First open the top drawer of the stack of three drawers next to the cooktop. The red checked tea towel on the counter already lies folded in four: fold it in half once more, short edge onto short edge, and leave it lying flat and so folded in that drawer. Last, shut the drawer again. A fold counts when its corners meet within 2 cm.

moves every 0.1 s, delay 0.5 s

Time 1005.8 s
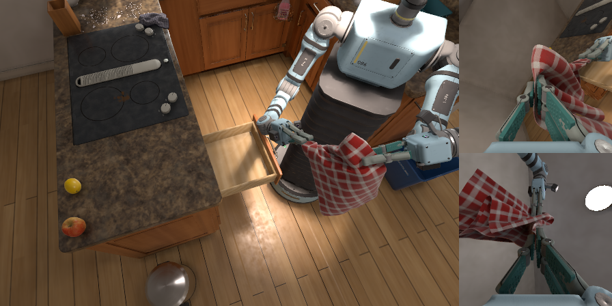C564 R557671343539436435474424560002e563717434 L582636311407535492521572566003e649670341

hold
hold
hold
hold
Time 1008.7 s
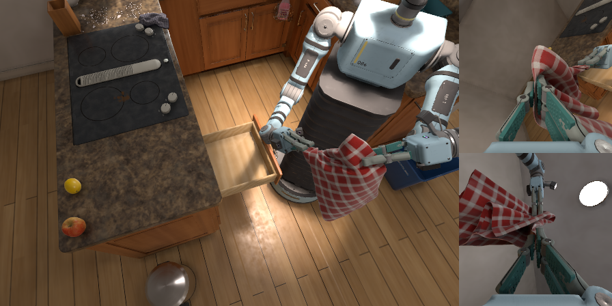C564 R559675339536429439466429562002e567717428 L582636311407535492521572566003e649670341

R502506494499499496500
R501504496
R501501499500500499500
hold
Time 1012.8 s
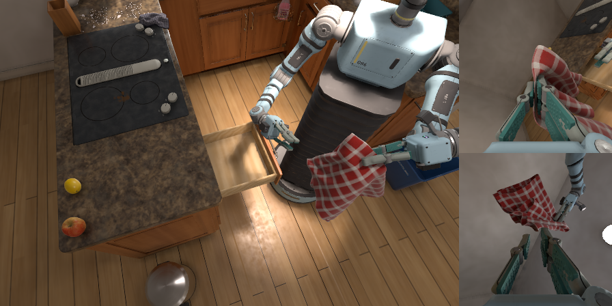C564 R551693354539458418529421554020e557718454 L582636311407535492521572566003e649670341

R500493501499502505500
R501487502498504511500
R502482502498505516500
R503480502497505517500
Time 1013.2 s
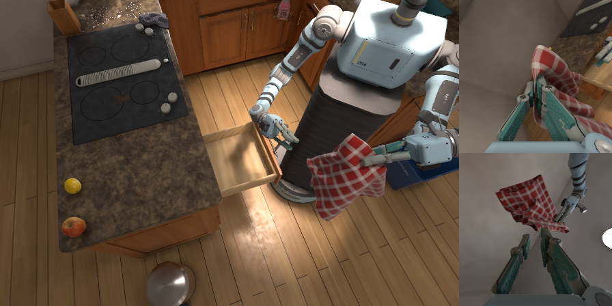C564 R551693354539458418530422555020e557718454 L582636311407535492521572566003e649670341

R503479502497505518500
R503479503497505518500
R502480502497505518500
R502481501497505518500
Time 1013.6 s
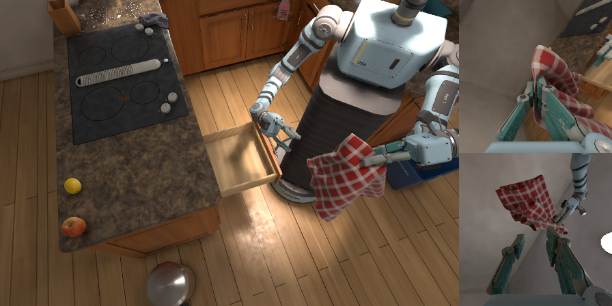C564 R551691354540460417537425554050e556717455 L582636311407535492521572566003e649670341

R503481501497504517500
R503481501497503516500
R503483499497503515500
R504482498497502515500
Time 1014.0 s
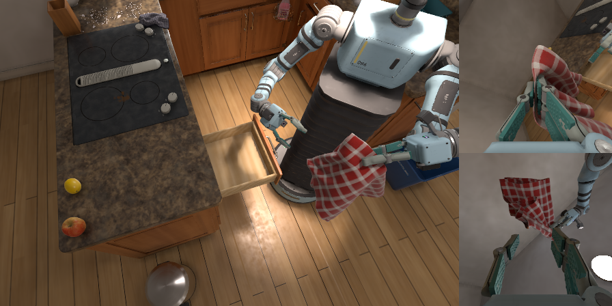C564 R552682355543468415560440553060e549713458 L582636311407535492521572566003e649670341

R504482497497502515500
R504482497498502515500
R504483496498502514500
R504483496498502514500
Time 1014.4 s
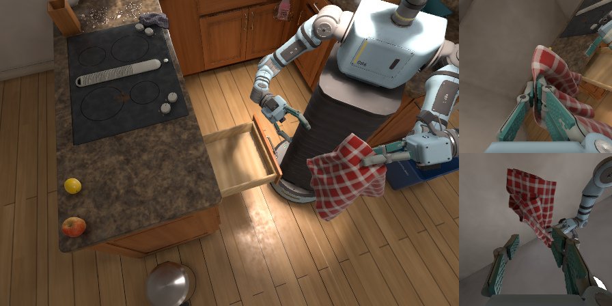C564 R553674355545476414576459551060e543709459 L582636311407535492521572566003e649670341

R504484497498501514500
R504486498498501512500
R502492499499501506500
hold
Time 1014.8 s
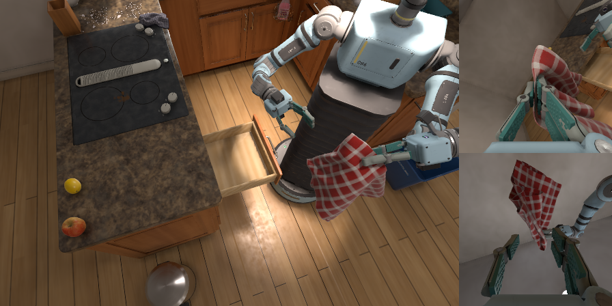C564 R554667354546484413585479549060e538705456 L582636311407535492521572566003e649670341

hold
R501500500499500500500
hold
hold
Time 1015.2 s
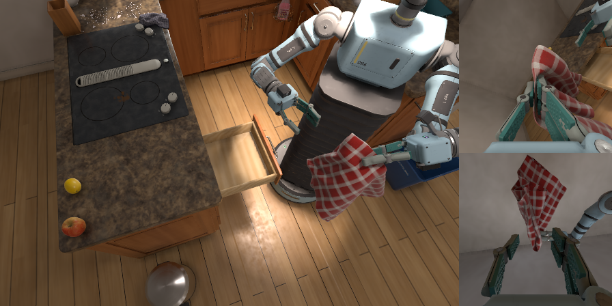C564 R556660352547491412588498547060e535702450 L582636311407535492521572566003e649670341

L500499500505498500500
L500499501511497499500
L500499501514496499500
L500498500516495499500
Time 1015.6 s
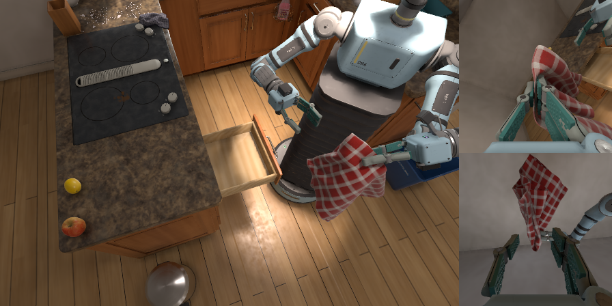C564 R556660352547491412588500547060e535702449 L582636311407535492521572566003e649670341

L500499500517494498500
L501499500516494498500
L501499500514495499500
L500500500512496499500
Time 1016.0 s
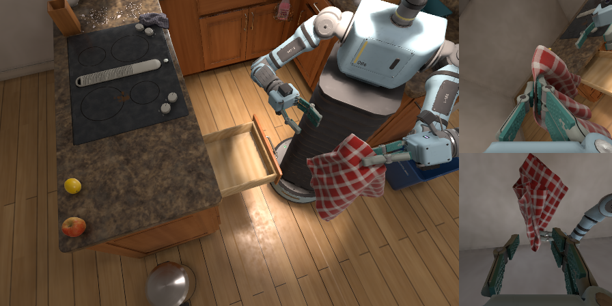C564 R556660352547491412588500547060e535702449 L582636311407536493520567572003e648669341

L500500500
L500499500502499500500
L501499500
hold
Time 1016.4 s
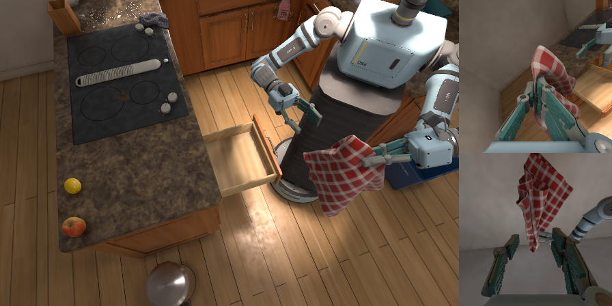C564 R556660352547491412588500547060e535702449 L582635311408540495516547587003e648666340

hold
hold
hold
hold
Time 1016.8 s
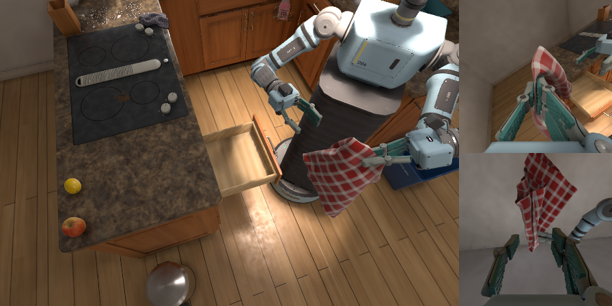C564 R556660352547491412588500547060e535702449 L582635311409541496513538592003e648665340

hold
hold
hold
hold
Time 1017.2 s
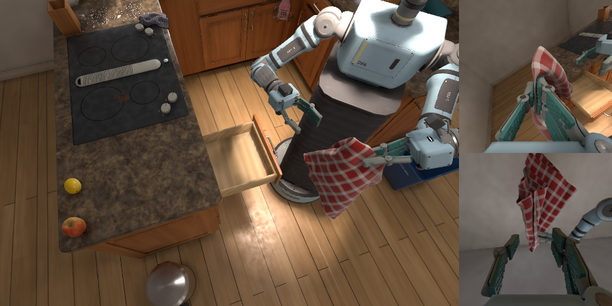C564 R556660352547491412588500547060e535702449 L582635311409541496513538592003e648665340

hold
hold
hold
hold
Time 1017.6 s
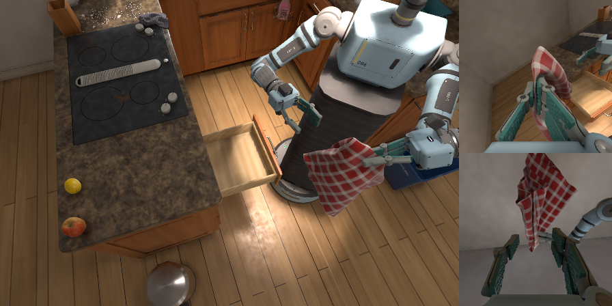C564 R556660352547491412588500547060e535702449 L582635311409541496513538592003e648665340

hold
hold
hold
hold
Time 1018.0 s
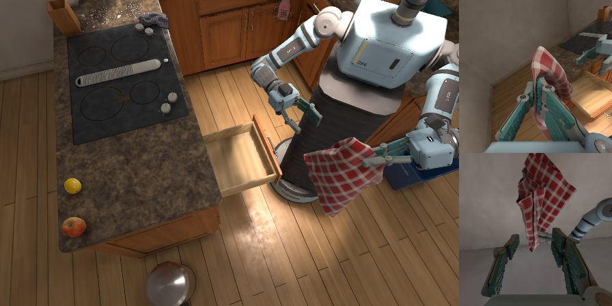C564 R556660352547491412588500547060e535702449 L582635311409541496513538592003e648665340

hold
L500500501506498499500
L501500502512496498500
L501499502515495498500
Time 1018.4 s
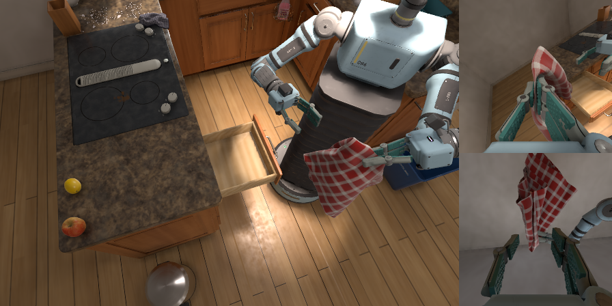C564 R556660352547491412588500547060e535702449 L582635311409541496513538592003e648665340

L501499502516494498500
L501499502515494498500
L501499501512495499500
L501499501507497499500
hold
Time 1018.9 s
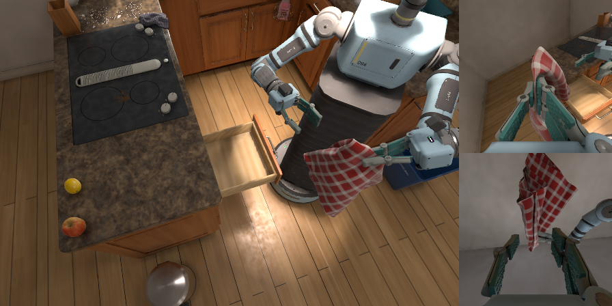C564 R556660352547491412588500547060e535702449 L582635311410543497510527596003e648664340

hold
L500500500
hold
hold
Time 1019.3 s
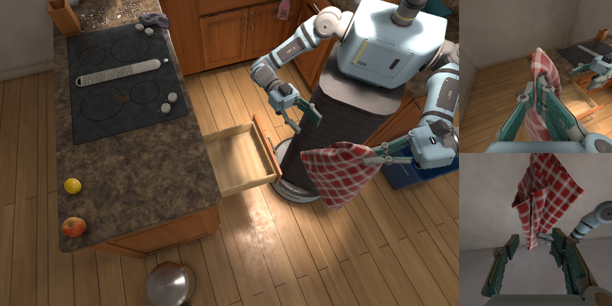C564 R556660352547491412588500547060e535702449 L582635312411545499503507600003e647662340

hold
hold
hold
hold
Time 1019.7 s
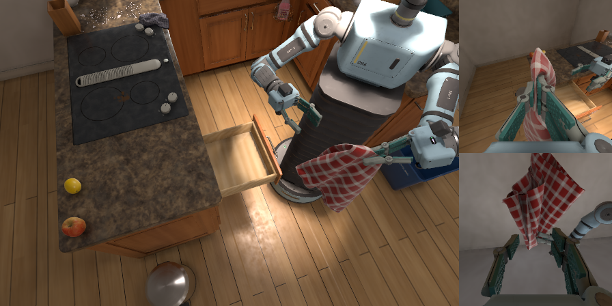C564 R556660352547491412588500547060e535702449 L582635312411546499502507600003e647661340

hold
hold
hold
hold
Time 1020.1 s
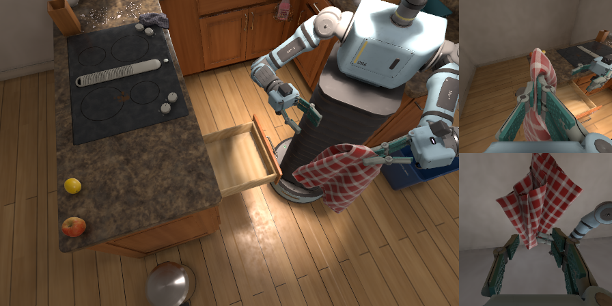C564 R556660352547491412588500547060e535702449 L582635312411546499502507600003e647662340

hold
hold
hold
L500500500501500500500
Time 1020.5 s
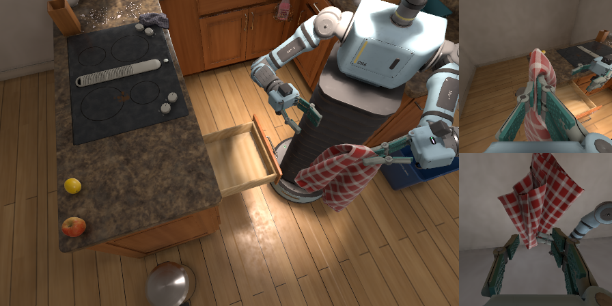C564 R556660352547491412588500547060e535702449 L582635312411546499502507600003e647662340

hold
hold
L501499501
hold
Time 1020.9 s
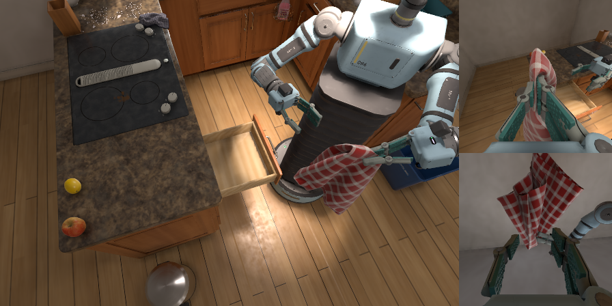C564 R556660352547491412588500547060e535702449 L582635312411546499502507600003e647662340

hold
hold
hold
hold
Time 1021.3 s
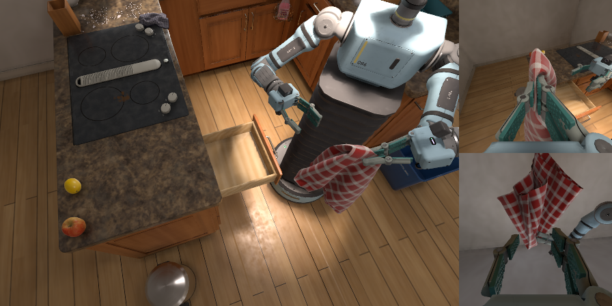C564 R556660352547491412588500547060e535702449 L582635312411546499502506600003e647661340

L500500500494502501500
L499500499489504502500
L499500499485505502500
L500500500484505502500
L500500500483506502500
L500500500483506502500
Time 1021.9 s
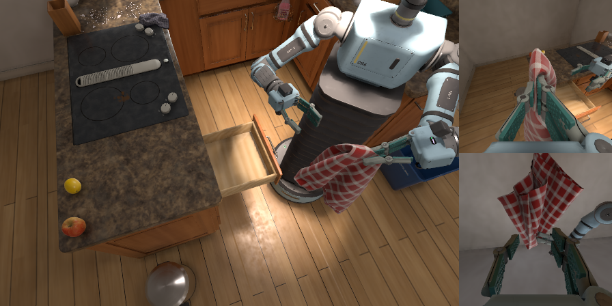C564 R556660352547491412588500547060e535702449 L582635312411546499503507600003e647661340

L500500499483506502500
L500500500483506503500
L500500500483506503500
L500500500483506502500
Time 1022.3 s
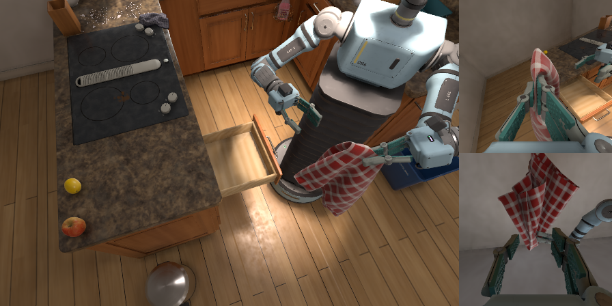C564 R556660352547491412588500547060e535702449 L582635311409542495510532594003e647665340

L500501500483506502500
L500500500483505502500
L501500500485505502500
L501500500488504502500
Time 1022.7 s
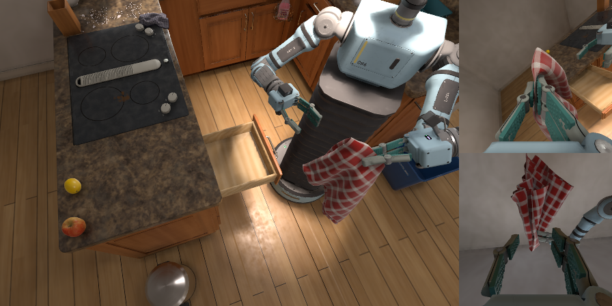C564 R556660352547491412588500547060e535702449 L582636311408538494516552584003e648667341

L500500500492503501500
hold
hold
hold
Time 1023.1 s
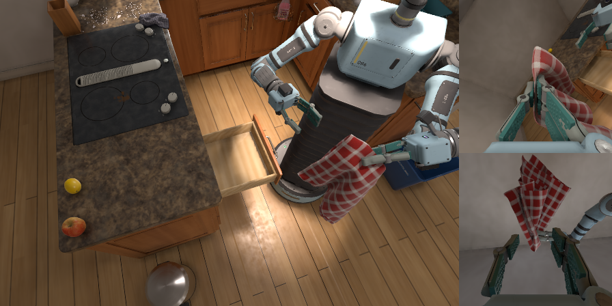C564 R556660352547491412588500547060e535702449 L581636311406534492520572566003e648670341

hold
hold
hold
hold
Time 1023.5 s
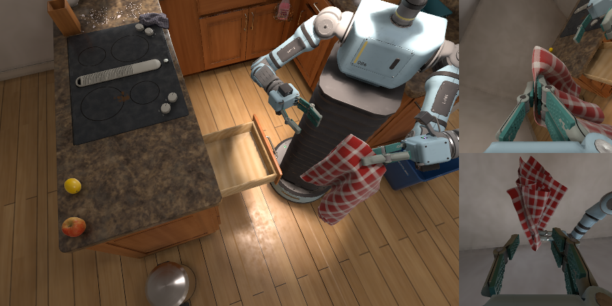C564 R556660352547491412588500547060e535702449 L581636311406532493522578559003e649671341

hold
hold
hold
hold
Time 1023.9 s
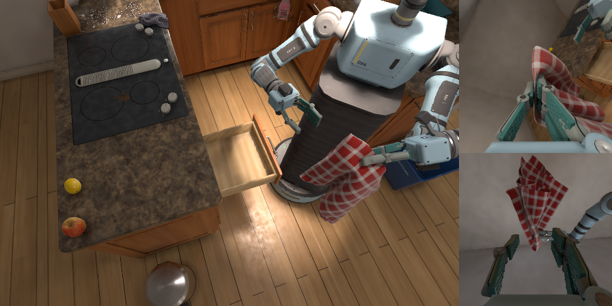C564 R556660352547491412588500547060e535702449 L581636311406532492522578559003e649671341

hold
hold
hold
hold
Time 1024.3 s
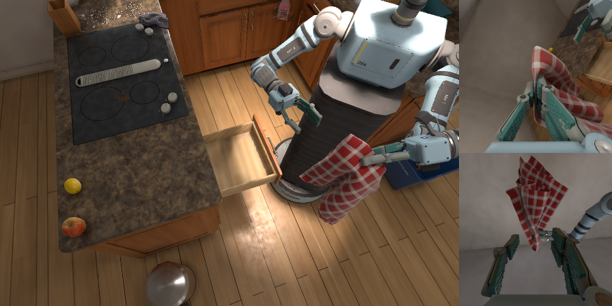C564 R556660352547491412588500547060e535702449 L581636311406532492522578559003e649671341

hold
hold
hold
hold
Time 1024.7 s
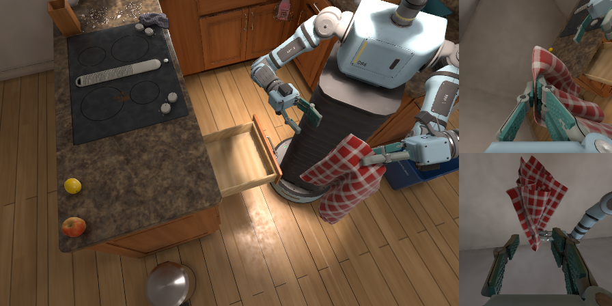C564 R556660352547491412588500547060e535702449 L581636311406532492522578559003e649671341

hold
hold
R500498494498498502505
R501497488497496504500
R501497486496495504500
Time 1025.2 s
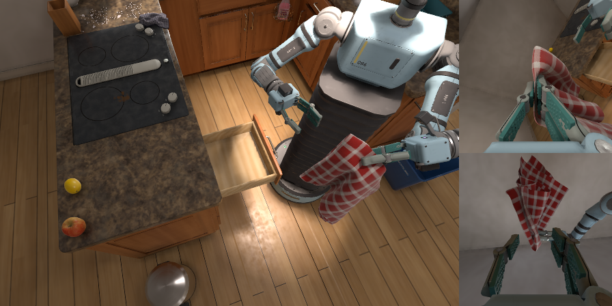C564 R556660352547491412588500547060e535702449 L581636311406532492522578559003e649671341

R500497486495495504497
R500497486496496504500 L501500500
R501497486496496504500
R501497487496496504500
R501497486495495505500
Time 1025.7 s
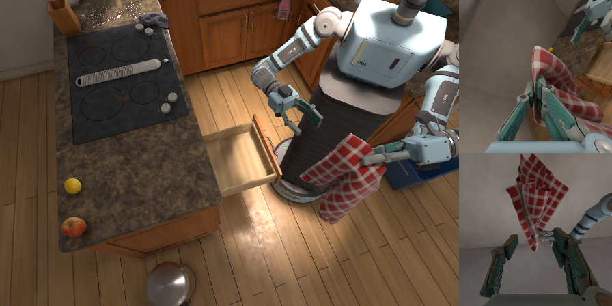C564 R556659350550490414587503550065e536703444 L581636312406532492522578559003e649671341

R501498486496496505500
R502498486496496504500
R502497486496496504500
R501497487496496504500
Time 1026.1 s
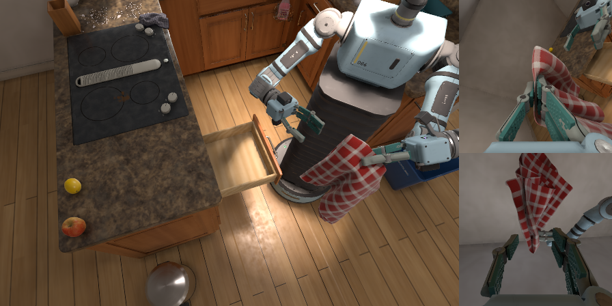C564 R556658343557487419582512555062e539704434 L582636311406532492522578559003e649671341

R500497487496496504500
R500497488496496504500
R500497492
hold
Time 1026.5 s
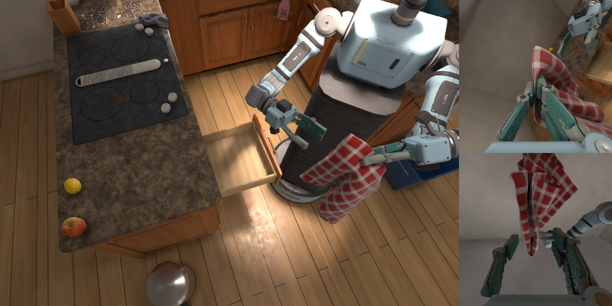C564 R557657337563486424577521560062e542701424 L582636311406532492522578559003e649671341

hold
R500500501
hold
hold
